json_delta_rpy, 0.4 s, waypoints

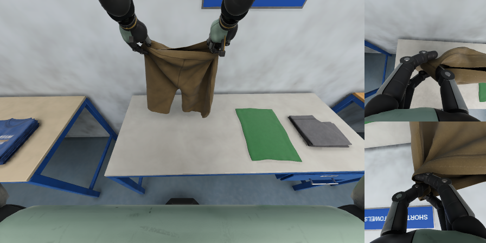R 719 -146 1357, 66 -1 -75, 1 100 0, 0, tips 0 -2 141, 23 -12 141, 0 11 150, -23 -12 140. L 719 171 1356, 66 0 -75, 0 -100 0, 0, tips 0 -1 142, 23 14 139, 0 -13 151, -23 14 140. Base. Head 0 52. Camera 132 0 1578, 61 0 -79, 0 -100 0

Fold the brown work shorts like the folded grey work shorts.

{"right": {"position": {"x": 40.0, "y": 0.0, "z": 0.0}, "rotation": {"roll": 0.0, "pitch": -0.6, "yaw": 0.0}, "thumb": {"thumb_x": 0.0, "thumb_y": 19.4, "thumb_z": -13.1}, "index": {"index_x": 0.0, "index_y": -2.3, "index_z": -1.4}, "middle": {"middle_x": 0.0, "middle_y": -26.8, "middle_z": -12.5}, "ring": {"ring_x": 0.0, "ring_y": -2.7, "ring_z": -1.2}}, "left": {"position": {"x": 40.0, "y": 0.0, "z": -10.0}, "rotation": {"roll": 0.0, "pitch": -0.5, "yaw": -0.1}, "thumb": {"thumb_x": 0.0, "thumb_y": -18.5, "thumb_z": -14.1}, "index": {"index_x": 0.0, "index_y": 0.2, "index_z": -0.1}, "middle": {"middle_x": 0.0, "middle_y": 29.3, "middle_z": -13.8}, "ring": {"ring_x": 0.0, "ring_y": 0.2, "ring_z": -0.1}}, "base": {"forward": 0.2, "left": -0.1, "turn_left": 0.0}, "head": {"pan": 0.1, "tilt": -0.1}}
